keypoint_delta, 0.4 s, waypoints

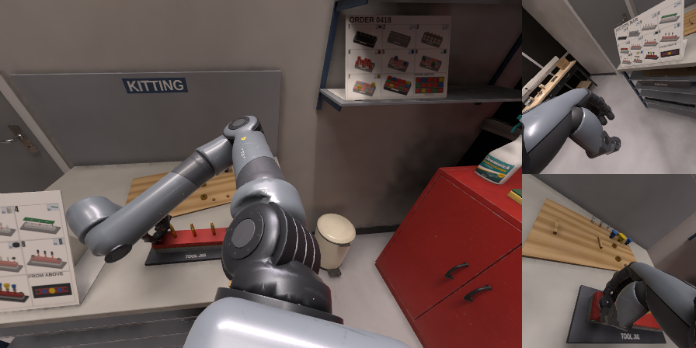R -317 487 352, 0 100 -1, 28 1 96, 20, tips 16 28 123, 25 66 124, 6 64 123, -14 43 56. L -456 286 -293, 0 100 0, 87 0 -49, 32, tips 17 -22 124, 26 -71 124, 6 -71 124, -13 -40 67. Base. Head -77 36. Camera 1416, 0 59 80, 100 0 0

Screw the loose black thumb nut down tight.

R498499500493501498507500506t501497500i500504500m500503500r500500500 L499501501497500502505500498t500500500i500500500m500500500r500500499
